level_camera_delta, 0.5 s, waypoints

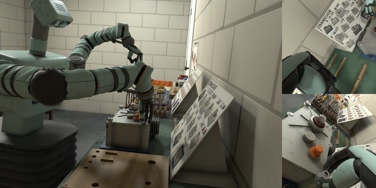R 30 262 886, 0 100 0, 40 0 92, 23, tips 13 22 104, 18 57 105, 4 57 105. L -24 98 1288, 0 100 0, -89 0 46, 0, tips 18 -37 67, 14 -40 105, 5 -37 62. Camera 1241, 1 18 98, 100 -6 0

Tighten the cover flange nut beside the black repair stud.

R501502501500496500499t500500500i500500500m500501500 Lt500500500i500500500m500500500
